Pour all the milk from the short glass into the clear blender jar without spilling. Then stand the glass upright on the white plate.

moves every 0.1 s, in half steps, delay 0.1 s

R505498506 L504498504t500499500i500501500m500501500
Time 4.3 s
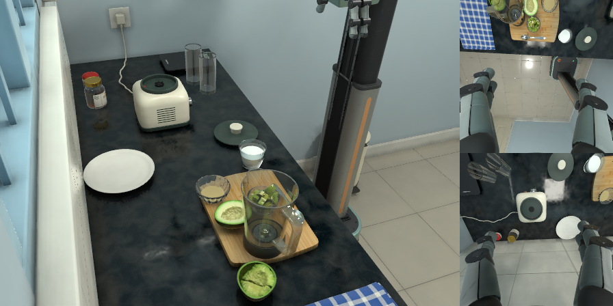C537 R451584557500600500533500406126t500425646i512574647m488574647e508543610 L555573464501600500467500594126t500575645i512426647m488426647e630540478

L500504503501498501500t500495500i500505500m500505500
L493514498503494500500i500505500m500505500
L484528501508486500500t500495500i500505500m500505500
L478540506513478502500t500496500i500504500m500504500
R504500507 L474558510518468502500t500496500i500504500m500504500
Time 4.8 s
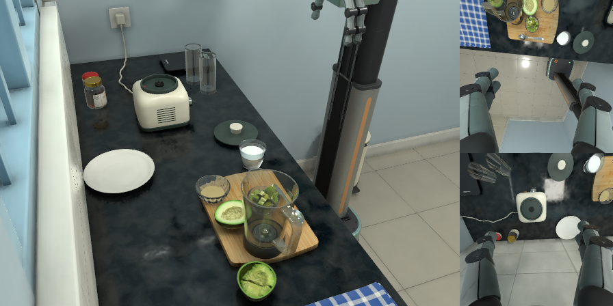C537 R451584557500600500533500406126t500425646i512574647m488574647e508543610 L553578463500600505460496591120t500569646i512432647m488432647e629539478

L471578513523458501500i500503500m500503500
L469592517527452500500t500499501
L468604521531444499500t500490502i500508501m500508501
L469606522536440498500t500498500i500502500m500502500e488556489
L472604523534440496500t500491501i500507501m500507501e490524495
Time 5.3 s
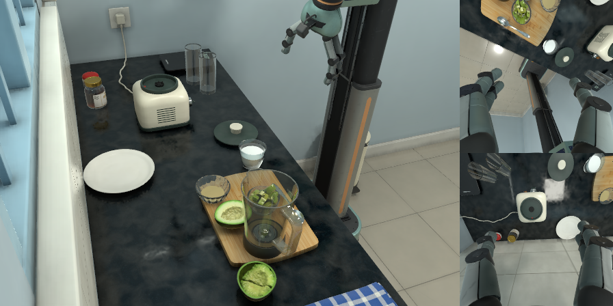C537 R451584557500600500533500406126t500425646i512574647m488574647e508543610 L543603467493596529425476561106t500562647i512439647m488439647e625552474

L479588522529448496500t500504498i500496499m500496499e492506497
L489566518521460497500e496512498
L495550515517468498500e503540500
L496548517516472497500e508584503
L495556518519468497500t500501500
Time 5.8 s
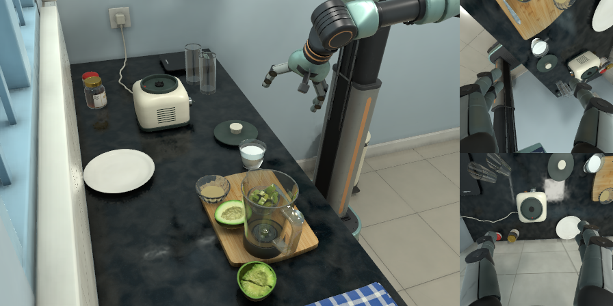C537 R451584557500600500533500406126t500425646i512574647m488574647e508543610 L538624472481587546406470519111t500564645i512437647m488437647e623560473

L492582521527454494500
L493600525534442493500
L492602534539438492500
L494596538537440491500
L496590541535444491500
